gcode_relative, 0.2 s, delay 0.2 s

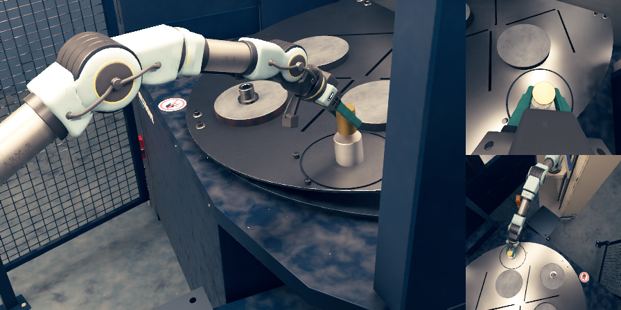R 931 -555 176, 58 -35 -73, -49 -87 3, 39. Camera -121 -822 765, 75 39 -53, 42 -91 -7

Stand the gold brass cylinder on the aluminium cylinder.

G91 G1 X-0.1 Y0.6 Z-6.5 A0.0 B0.0 C0.0 S29.3
